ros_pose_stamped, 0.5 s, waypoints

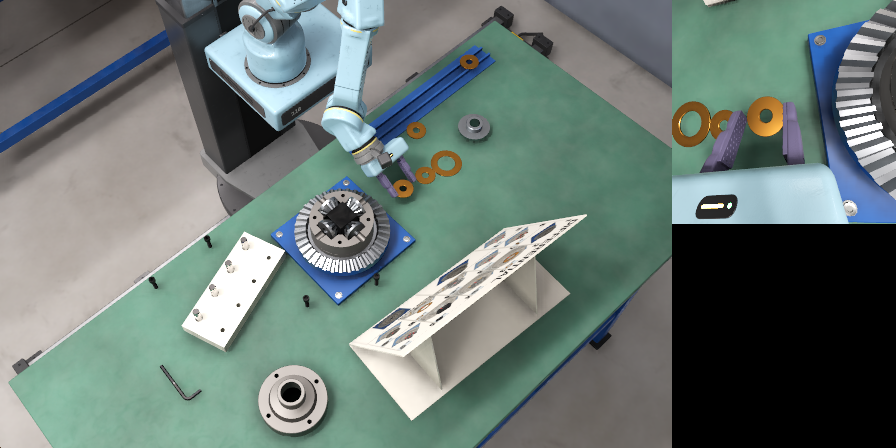R 562 -76 39, 79 2 -62, 3 -100 0, 44. Base. Camera 1175 -712 1453, -39 30 -87, 66 75 -4
pose: {position: {x: 0.5616, y: -0.0760, z: 0.0391}, orientation: {x: -0.899, y: -0.013, z: -0.438, w: 0.006}}
gripper: {position: 0.0444}
base: {forward: 0.0000, left: 0.0000, turn_left: 0.000}

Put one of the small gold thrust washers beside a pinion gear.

pose: {position: {x: 0.5526, y: -0.0848, z: 0.0952}, orientation: {x: -0.956, y: -0.003, z: -0.292, w: 0.003}}
gripper: {position: 0.0380}
